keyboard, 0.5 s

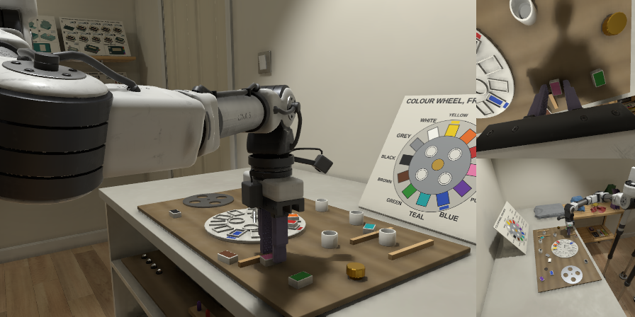R 48 239 593, 0 100 0, 42 0 -91, 30. Base. Camera 273, 0 15 99, 100 3 0

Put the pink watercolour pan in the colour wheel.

> f1 x30
